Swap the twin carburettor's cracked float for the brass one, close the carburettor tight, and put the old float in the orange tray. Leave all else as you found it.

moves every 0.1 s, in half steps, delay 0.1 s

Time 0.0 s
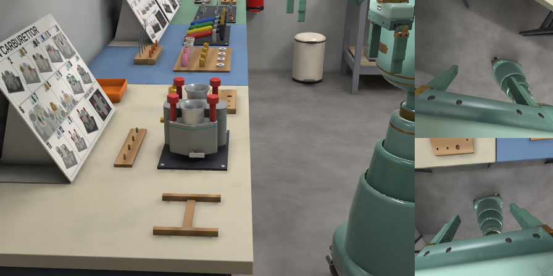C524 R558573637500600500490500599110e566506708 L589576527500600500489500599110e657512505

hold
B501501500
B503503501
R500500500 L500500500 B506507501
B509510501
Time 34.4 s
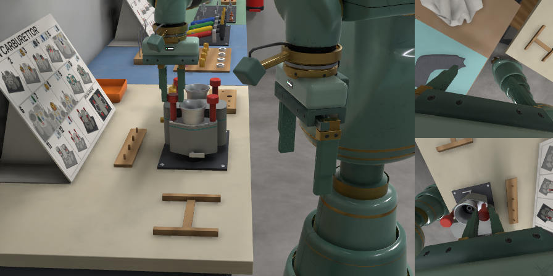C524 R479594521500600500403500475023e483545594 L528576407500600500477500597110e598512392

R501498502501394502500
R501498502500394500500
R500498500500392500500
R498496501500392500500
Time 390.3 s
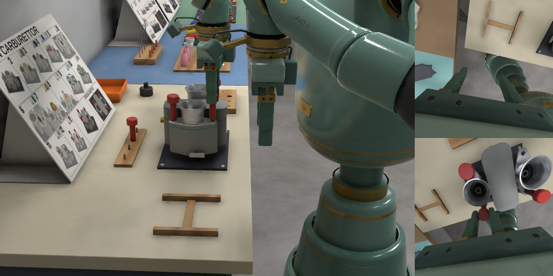C524 R500594520500600500536500593024e480526589 L520583452500600499505501600072e562547396

R500502500498610501500
R500502500498610501500
R502502499499608498500
R502502499499608498500
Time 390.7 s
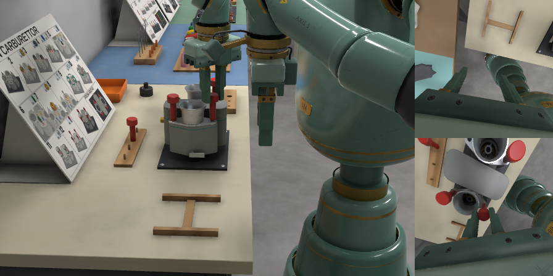C524 R500594520500600500596500528024e481533590 L520583452500600499505501600072e562547396

R502502499498608501500
R500502500498608501500e505542504
R502502499500610500500
R502502499499610498500
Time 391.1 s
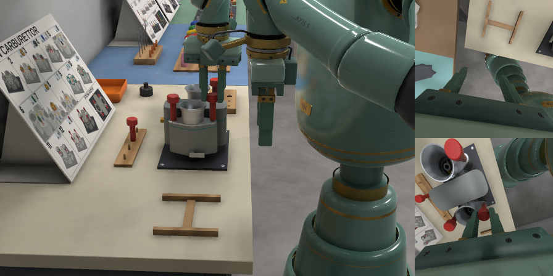C524 R500594520500600500591500459024e481541590 L520583452500600499505501600072e562547396

R502502499497608500500
R502502499498608501500
R502502499500608500500
R502502499499608498500e507524500
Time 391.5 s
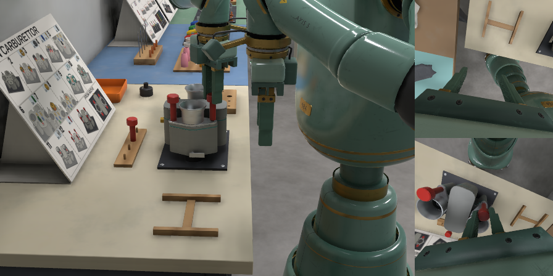C524 R500594520499600500533500406024e483548590 L520583452500600499506501600072e562547396

R502502499499610498500e503508500
R502502499500610500500e500502500
R502502499500608500500e500500500
R502502499500608500500e501502502
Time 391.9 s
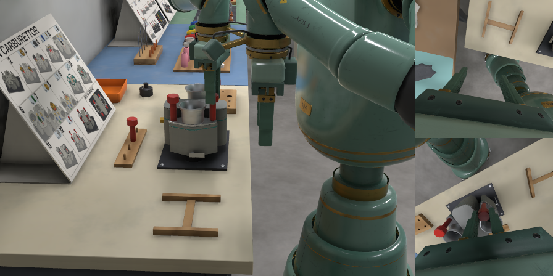C524 R499594520500600500454500411024e483548590 L520583452500600499506501600072e562547396

R502502499500608500500e501506502
R502502499500608500500e502508499
R502502499500608500500
R502500499500606500500
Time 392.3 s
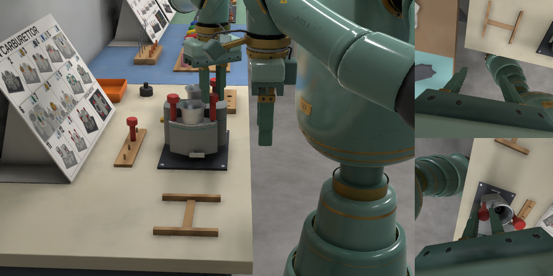C524 R499594520500600501402500481024e484550590 L520583452500600499506501600072e562547396

R502502499498594501500
R502502499497578500500
R502502499497558500500
R502502499500542500500
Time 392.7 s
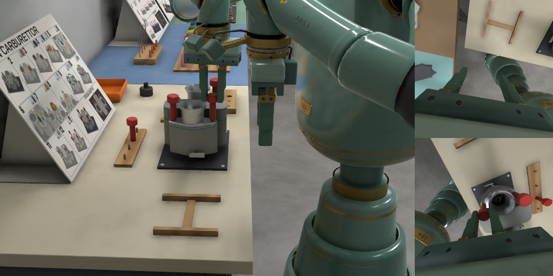C524 R499594521500600500405500530024e485556589 L520583452500600499505501600072e562547396

R502502499500524500500
hold
hold
R502500499500500500515
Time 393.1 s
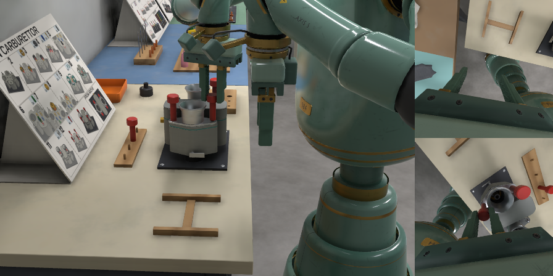C524 R500594521500600501408500540024e486557589 L520583452500600499505501600072e562547396

R500498497500496500512
R500498500500478500500
R501500502499454498500
R501500502499426498500
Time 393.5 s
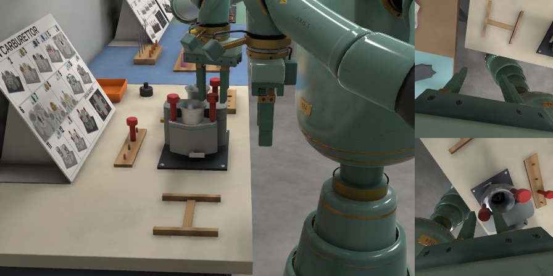C524 R500594520500600500403500523036e485555589 L520583452500600499505501600072e562547396

R500498500500404500500
R500498500500394500500
R500498500500394500500
R500500500500394500500
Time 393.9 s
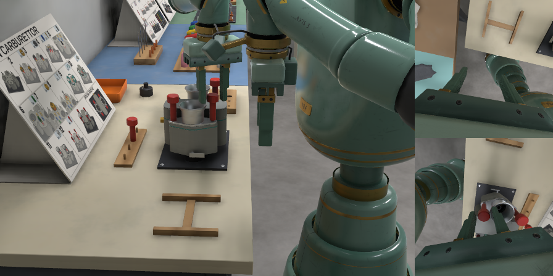C524 R499594520500600501414500449036e483547590 L520583452500600499505501600072e562547396

R501500502500394500500
R500498500500394500500
R500498500500394500500
R500498500499394498500
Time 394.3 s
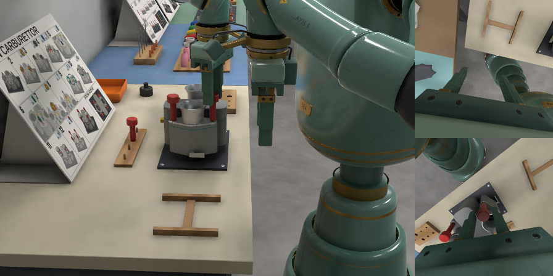C524 R499594520499600501477500403036e481539590 L520583452500600499505501600072e562547396

R501498502499394498500
R501498502500394500500
R502500499498392501500
R502500499500392500500
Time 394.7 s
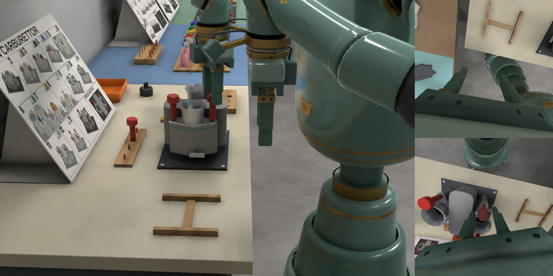C524 R500594520500600500555500417036e480532589 L520583452500600499505501600072e562547396

R501498502500394500500
R501498502500394500500
R501498502500394500500e500478497
R501498502500394500500
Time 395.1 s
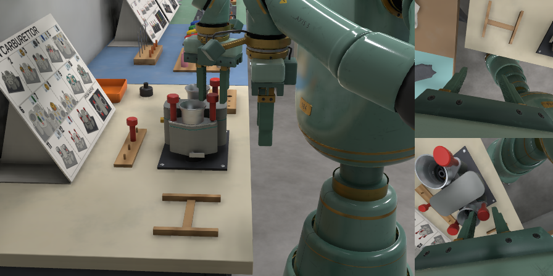C524 R500594520500600500598500482036e480525589 L520583452500600499505501600072e562547396

R501500502500394500500
R500500500499392498500
R500498500500392500500
R500498500500394500500
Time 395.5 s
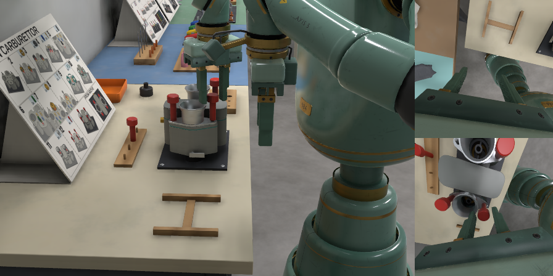C524 R500594520500600499581500559036e481519588 L520583452500600499506501600072e562547396

R502500499502394499500
R500498500500394500500
R501498502500394500500
R501500502500392500500
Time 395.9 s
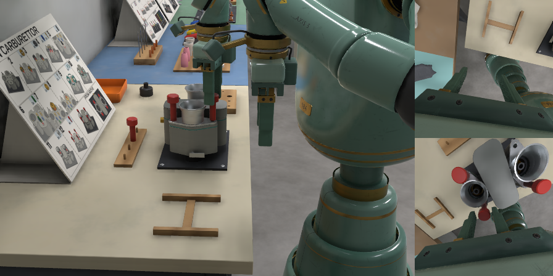C524 R500594520500600500513500599036e482514586 L520583452500600499505501600072e562547396

R501500502500392500500
R501498502500394500500
R500498500500394500500
R500500500500394500500
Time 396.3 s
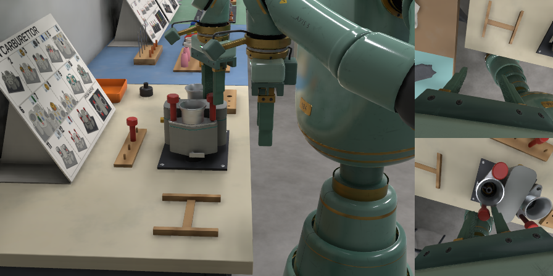C524 R500594521500600500437500578036e483509584 L520583452500600499505501600072e562547396

R500500500500396500500
R500498500500416500500
R500498500501440502500
R503500500500468500500
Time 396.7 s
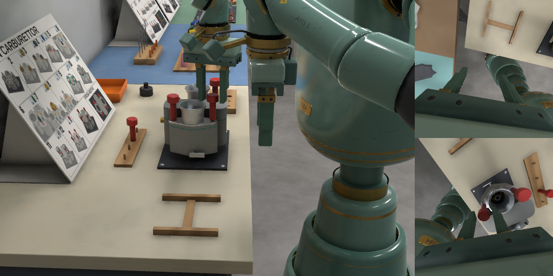C524 R499594520500600500403500525036e483506583 L520583452500600499505501600072e562547396

R501500502500490500500
hold
R500498500500500500493
hold
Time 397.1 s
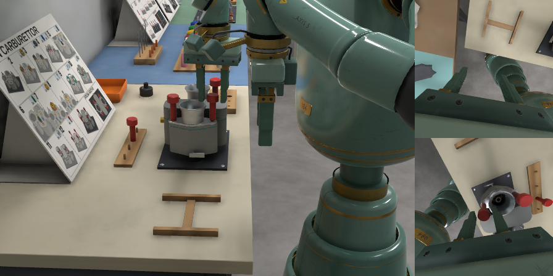C524 R499594520500600500402500520029e483506583 L520583452500600499505501600072e562547396

R500500500500500500493
R501500502
R501500502500502500493
hold
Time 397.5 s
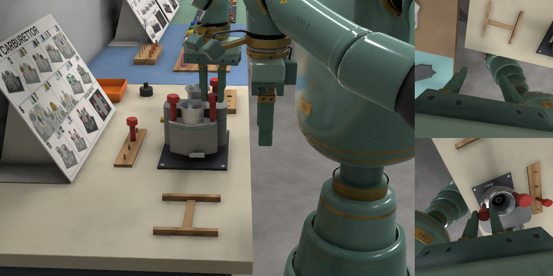C524 R499594520500600500402500521023e483506583 L520583452500600499505501600072e562547396

hold
hold
R501500502500522500500
R501500502500548500500
R500500500500576500500
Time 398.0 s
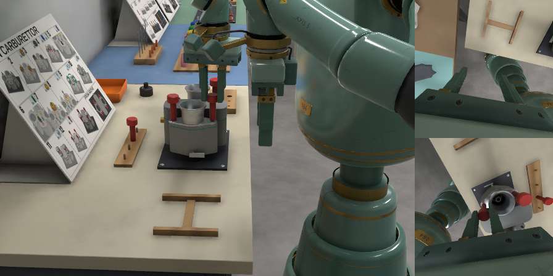C524 R499594520500600500407500538023e483507583 L520583452500600499505501600072e562547396

R502500499500596500500
R502500499500604500500
R502500499500606500500
R502500499500608500500
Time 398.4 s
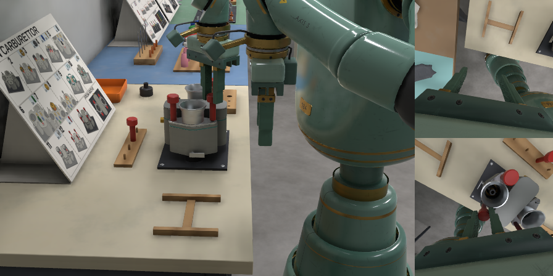C524 R499594520500600500459500591023e482510585 L520583452500600499506501600072e562547396

R502500499500608500500
R502500499500608500500e494528509
R502500499500608500500
R502500499499608498500
